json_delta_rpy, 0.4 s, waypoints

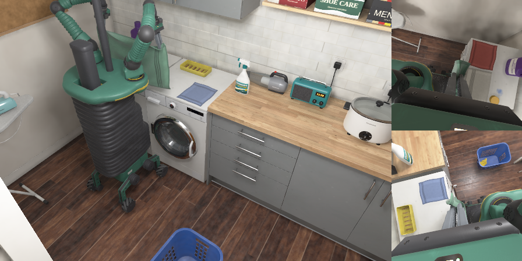R 262 -261 1298, 0 -26 -97, -100 0 0, 6. L 263 279 1293, 0 25 -97, 100 0 0, 7. Base. Camera -1202 -1480 2205, 64 40 -66, 54 -84 1

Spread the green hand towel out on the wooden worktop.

{"right": {"position": {"x": -0.1, "y": -3.4, "z": -0.5}, "rotation": {"roll": -0.1, "pitch": 0.0, "yaw": 0.1}, "grip": 0.05}, "left": {"position": {"x": 0.0, "y": -2.7, "z": 0.9}, "rotation": {"roll": 0.2, "pitch": 0.0, "yaw": 0.0}}, "base": {"forward": 8.0, "left": -100.1, "turn_left": 0.0}}
